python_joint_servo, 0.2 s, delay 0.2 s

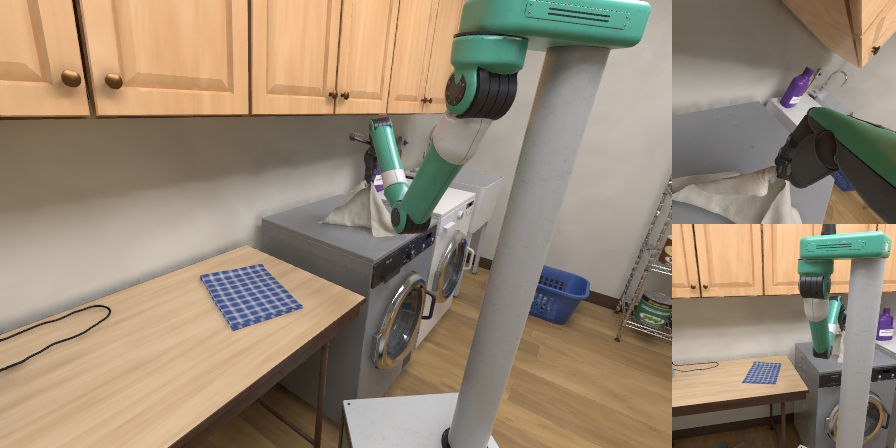R joints 82 24 111 -16 -93 21, 134 -640 1062, 1 -12 -99, -33 -94 11, 0, tips 20 49 153, 30 63 155, 6 62 153. Camera 517 780 1393, -17 -92 -35, -99 15 8
arm.servo_j([1.425, 0.410, 1.938, -0.285, -1.631, 0.375])
arm.gripper.move(0.000)
arm.move_thumb(0.020, 0.049, 0.153)
arm.move_index(0.030, 0.063, 0.155)
arm.move_middle(0.006, 0.062, 0.153)

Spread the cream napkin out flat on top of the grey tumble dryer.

arm.servo_j([1.479, 0.461, 1.702, -0.261, -1.424, 0.381])
arm.move_thumb(0.025, 0.082, 0.139)
arm.move_index(0.028, 0.039, 0.144)
arm.move_middle(0.007, 0.054, 0.149)
